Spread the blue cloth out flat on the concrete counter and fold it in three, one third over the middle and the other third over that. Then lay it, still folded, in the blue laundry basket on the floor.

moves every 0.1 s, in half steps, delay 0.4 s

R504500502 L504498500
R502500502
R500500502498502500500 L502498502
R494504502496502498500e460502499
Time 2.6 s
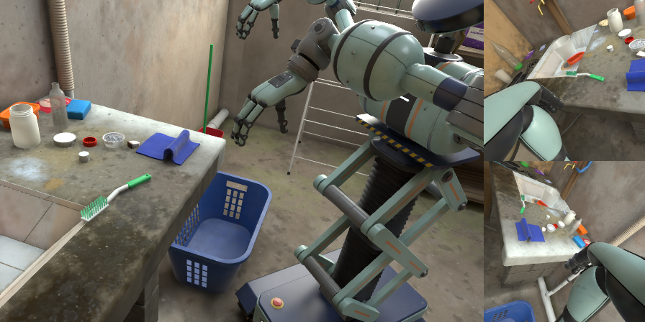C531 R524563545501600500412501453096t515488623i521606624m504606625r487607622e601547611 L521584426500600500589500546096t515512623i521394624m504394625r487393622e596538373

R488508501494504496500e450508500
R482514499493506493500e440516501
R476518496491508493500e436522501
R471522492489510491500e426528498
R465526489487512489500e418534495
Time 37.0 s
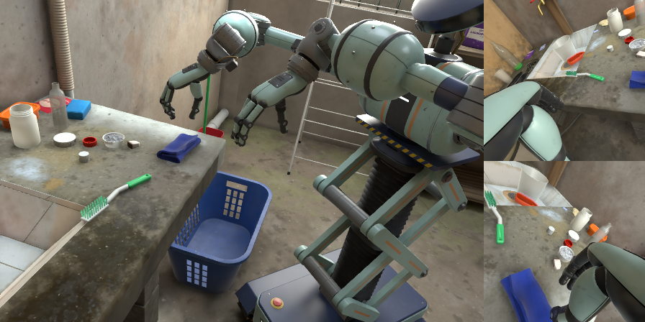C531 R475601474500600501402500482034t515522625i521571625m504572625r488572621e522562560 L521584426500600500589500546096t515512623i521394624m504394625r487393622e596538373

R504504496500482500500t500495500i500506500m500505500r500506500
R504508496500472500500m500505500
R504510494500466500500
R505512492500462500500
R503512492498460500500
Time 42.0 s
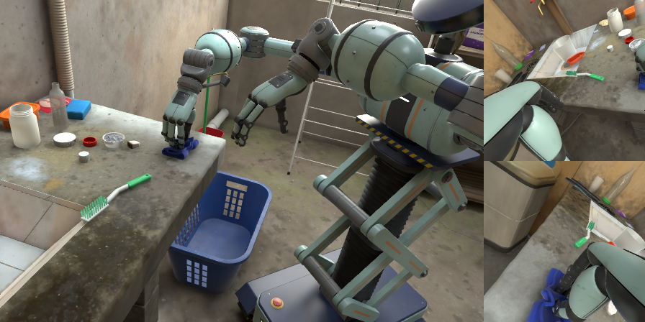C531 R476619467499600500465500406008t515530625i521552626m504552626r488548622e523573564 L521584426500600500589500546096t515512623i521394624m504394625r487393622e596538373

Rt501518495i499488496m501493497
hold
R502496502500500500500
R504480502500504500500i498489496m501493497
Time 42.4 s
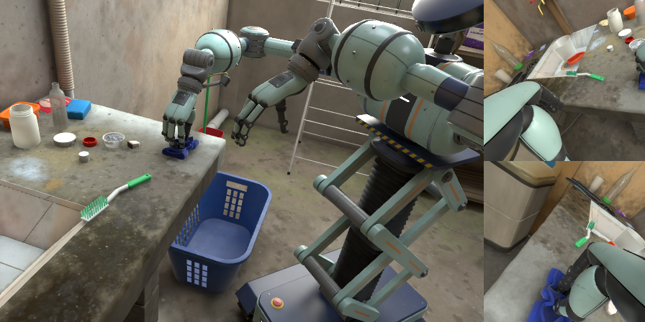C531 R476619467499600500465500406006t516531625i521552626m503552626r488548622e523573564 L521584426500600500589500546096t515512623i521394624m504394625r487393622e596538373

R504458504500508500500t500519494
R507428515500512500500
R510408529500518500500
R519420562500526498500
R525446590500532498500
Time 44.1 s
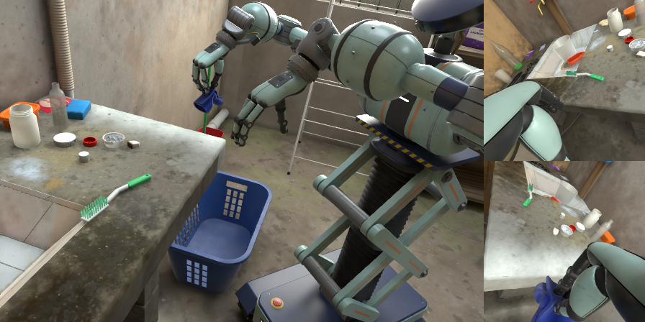C531 R489600516501600501418501442005t514531625i523549625m505551626r488548622e556569601 L521584426500600500589500546096t515512623i521394624m504394625r487393622e596538373

R515606541502528498500t504520495
R512608531500526500500
R510610527500526500500m500492496
R510612527500526500500t504520494i497490496m500491496
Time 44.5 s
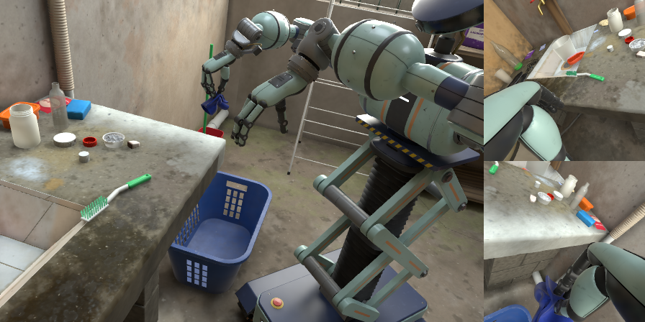C531 R494611536502600500406502465005t513531625i522549625m505551627r488548622e573571609 L521584426500600500589500546096t515512623i521394624m504394625r487393622e596537373

R508612525500526500500
R508612523500524500500i498489496
R510610523500524500500
R510612525500526500500
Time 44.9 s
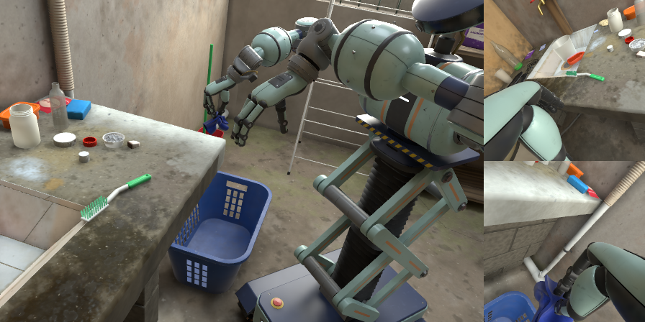C531 R496636545503600500401503488005t512531625i522549625m504552627r488548622e575570610 L521584426500600500589500546096t515512623i521394624m504394625r487393622e596537373

R510610525500526500500
R508606523500524500500
R507580519500520500500
R505552512500514500500
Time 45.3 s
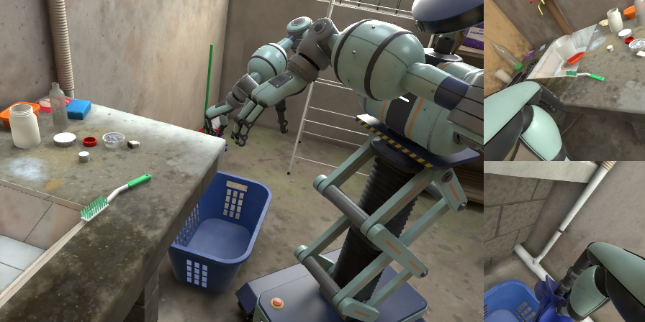C531 R497656549504600499400504504004t511531625i521549625m504552627r488548622e568571608 L521584426500600500589500546096t515512623i521394624m504394625r487393622e596537373

R503522506
R504506502
hold
hold
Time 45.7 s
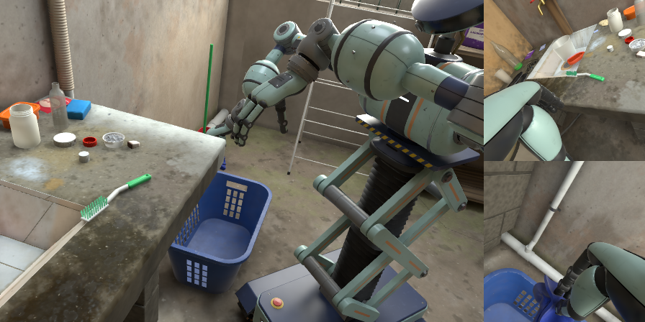C531 R498680554504600499403504522004t511531625i522549625m504552627r488548622e557576602 L521584426500600500589500546096t515512623i521394624m504394625r487393622e596537373

hold
hold
hold
hold
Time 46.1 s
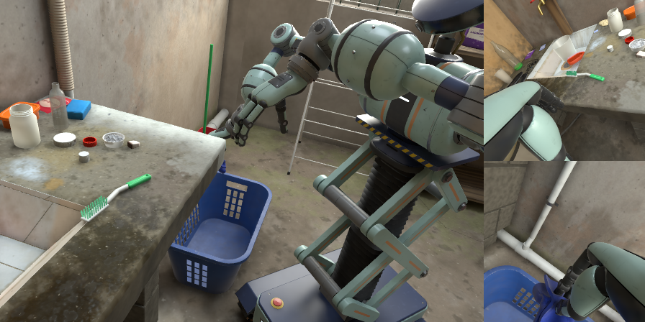C531 R499683555504600499403504525004t511531625i522549625m504552627r488548622e556577601 L521584426500600500589500546096t515512623i521394624m504394625r487393622e596537373

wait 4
R502502500 L502502502
R502510500e483514489 L502508502e492524501
R502520500e483526489 L504518502e494534502
R500528500e485536491 L504528500e494544502
R502536502e487544491 L502536500e494550502
R504546502e485550489 L502544500e492556499
R504554502e477552484 L502554502e492560499
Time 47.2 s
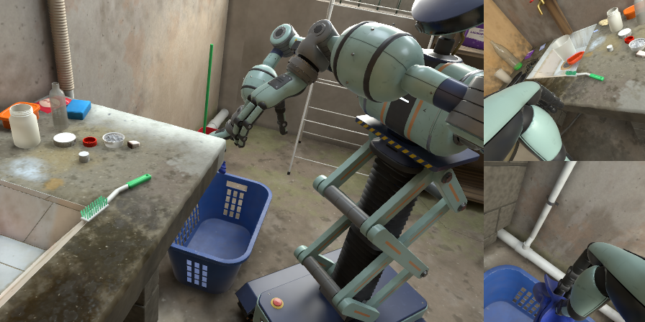C531 R499685555504600499403504525004t511531625i522549625m504552627r488548622e555578600 L521585426500600500589500546096t515512623i521394624m504394625r487393622e596538373

R502552500e479552484 L502550502e492558499
R498544500e483550487 L504546502e494556502
R504546502e485550489 L504544502e494556502
R502544500e485552489 L504544500e494556502
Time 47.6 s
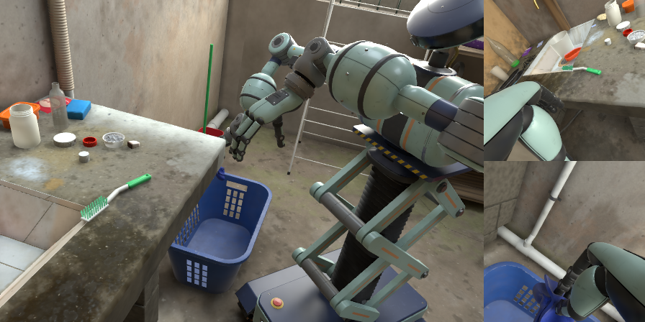C531 R499694555504600499403504525004t511531625i522549625m504552627r488548622e555585600 L521594426500600500589500546096t515512623i521394624m504394625r487393622e596546373

R502544500e485552489 L502544500e494556500
R502540502e487548491 L502540500e494554502
R502542502e487550491 L502542502e494556502
R500544500e487552491 L502544502e494558502
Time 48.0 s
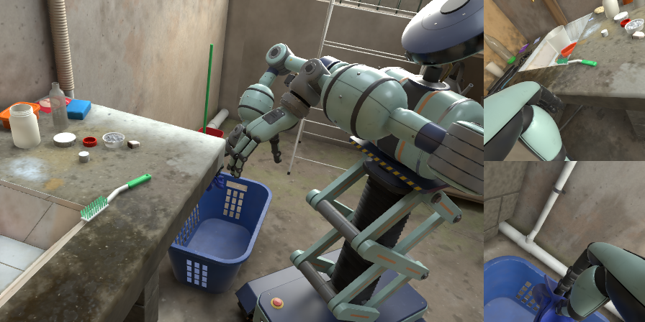C531 R499703555504600499403504525004t511531625i522549625m504552627r488548622e554595600 L521603426500600500589500546096t515512623i521394624m504394625r487393622e596556373

R502548500e487554491 L502546502e494558502
R502546500e487554491 L502546502e494558500
R502544502e487550491 L504546500e494556500
R502542502e487548491 L504542500e494554500
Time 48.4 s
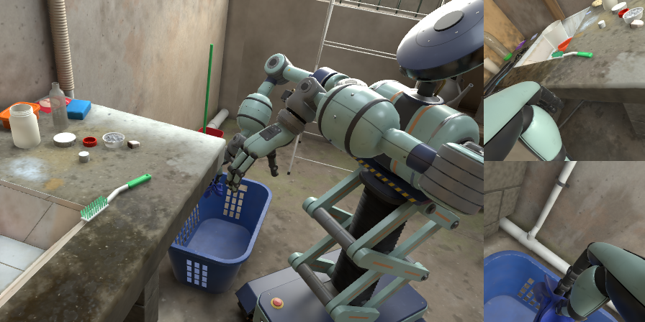C531 R498713555504600499403504525004t511531625i522549625m504552627r488548622e554604600 L521614426500600500589500546096t515512623i521394624m504394625r487393622e596566373

R502540500e487548491 L502540500e494552502
R502540500e487548491 L502540502e494552502
R502542500e487548491 L502542502e494554502
R500542500e487550491 L502542502e494554502
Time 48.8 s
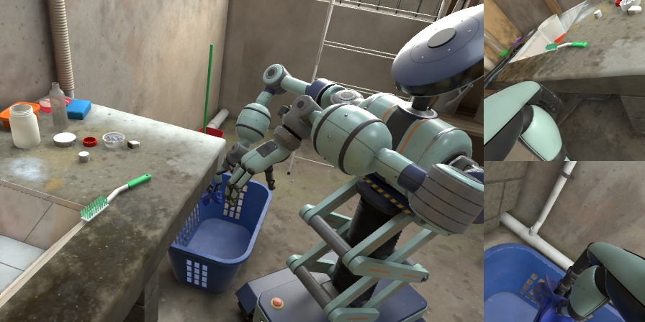C531 R499722555504600499403504525004t511531625i522549625m504552627r488548622e554614600 L521623426500600500589500546096t515512623i521394624m504394625r487393622e596575373

R502544500e487550491 L502542500e494554502
R502542502e489548491 L502542500e494554500
R502540502e489546491 L502538500e494552500
R502534502e491542493 L502534502e494548502
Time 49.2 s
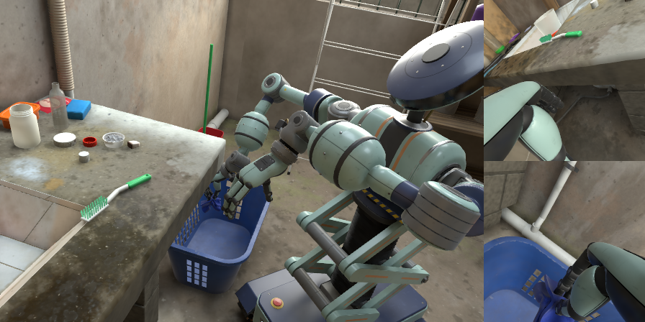C531 R499732555504600499403504525004t511531625i522549625m504552627r488548622e554623600 L521633426500600500589500546096t515512623i521394624m504394625r487393622e596584373

R502526500e494540496 L504528502e496544502
R500516500e494532496 L504518502e496534502
R502508500
hold
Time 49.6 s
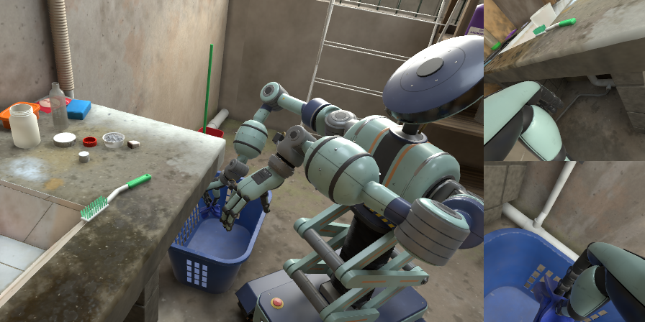C531 R499741555504600499403504525004t511531625i522549625m504552627r488548622e554632600 L521641426500600500589500546096t515512623i521394624m504394625r487393622e596593373

hold
hold
hold
hold
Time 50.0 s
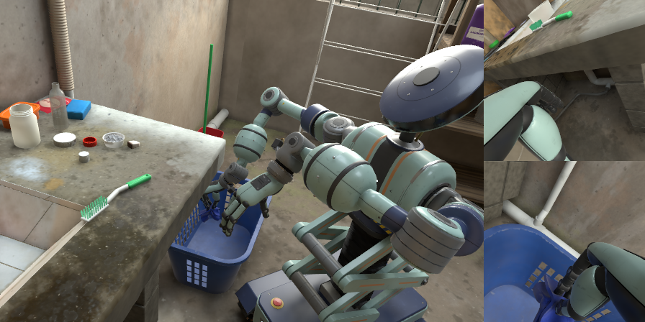C531 R499744555504600499403504525004t511531625i522549625m504552627r488548622e555638600 L521644426500600500589500546096t515512623i521394624m504394625r487393622e596599373

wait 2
R500520500
R498544502
R498574504
R498592506500502500500
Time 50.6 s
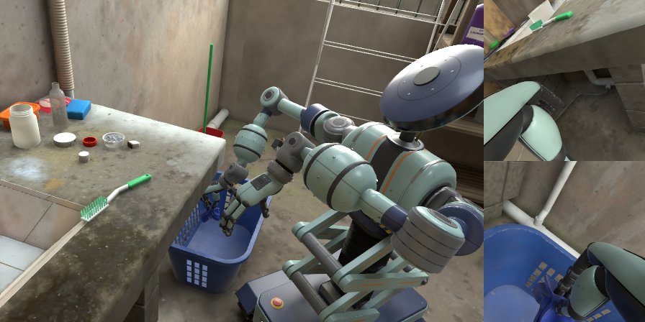C531 R499744555504600499403504525004t511531625i522549625m504552627r488548622e555638600 L521644426500600500589500546096t515512623i521394624m504394625r487393622e596598373

R500602504
R498604504
R498604504502502500500
R498602504
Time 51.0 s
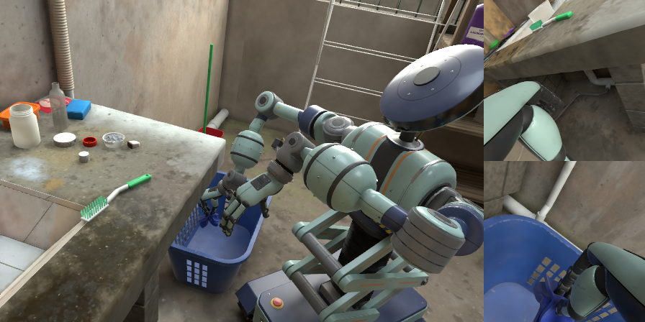C531 R498755555504600499403504525004t511531625i522549625m504552627r488548622e550641596 L521644426500600500589500546096t515512623i521394624m504394625r487393622e596598373

R498602504e477582432
R500602504e486586429
R500600502e503594434
R502598502e521600438
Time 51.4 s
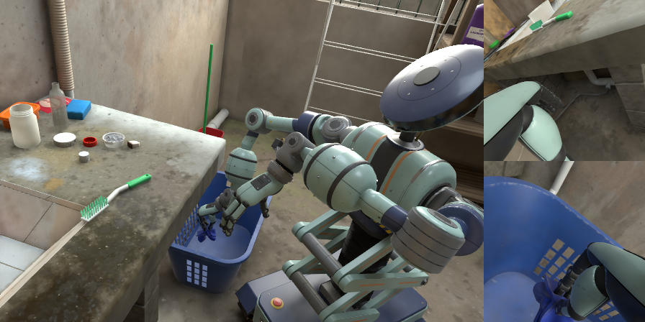C531 R497777556504600499404504526004t511531625i522549625m504552627r488548622e542654586 L521644426500600500589500546096t515512623i521394624m504394625r487393622e596598373

R506596504e532600430
R504590502t506521494e538600423
R502574500e544592425
R504560502e550582430
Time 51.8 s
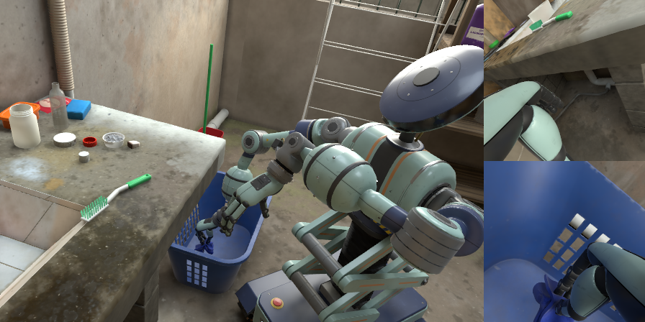C531 R496798556503600499404504526004t511531625i522549625m504552627r488548622e540671573 L521645426500600500589500546096t515512623i521394624m504394625r487393622e596599373

R504542504502502500500e549568436
R506530502e545558439
R508514505e532536456
R506502502500500500500e516518475
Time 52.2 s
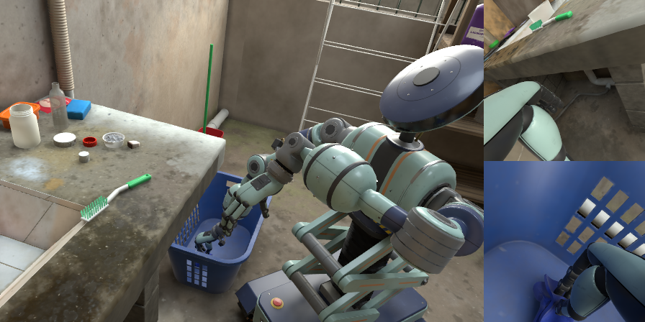C531 R496816556503600499403504526004t511531625i522549625m504552627r488548622e548690560 L521645426500600500589500546096t515512623i521394624m504394625r487393622e596599373

hold
hold
R504496500t505520494i498491496r500499500
Rt505510497i499501500m500501499r499508501
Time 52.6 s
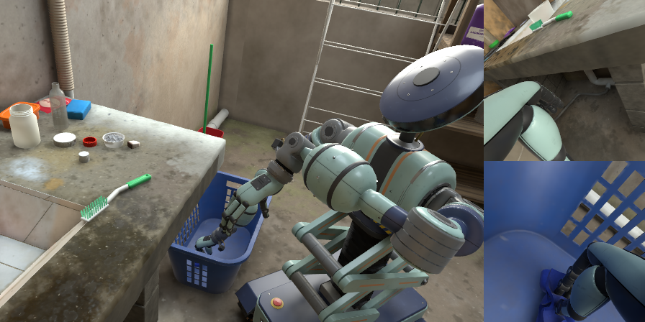C531 R496822557504600499404504527004t511531625i522549625m504552627r488548622e556700551 L521644426500600500589500546096t515512623i521394624m504394625r487393622e596599373

Rt504492500i500522503m500516500r499523502
Rt504478499i500531501m500531498r499531500
Rt503475499i499531499r500525499
Rt501482499i499523497m501521497r501513498
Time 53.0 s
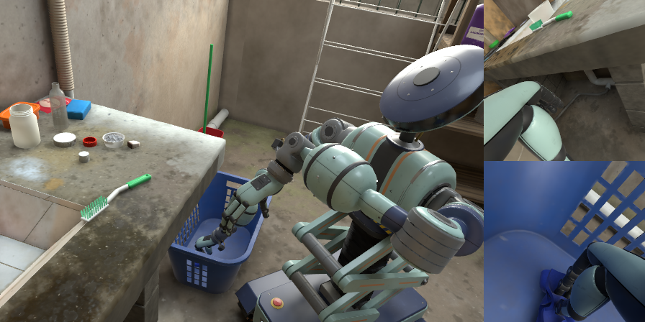C531 R496822556504600499404504527004t511531625i521549625m504552627r488548622e556700551 L521645426500600500589500546096t515512623i521394624m504394625r487393622e596599373

Rt500493500i499519496m501516497r501509499
Ri500514496m501508499r501506499
Ri500510498m500501501
Ri500504500m500495502
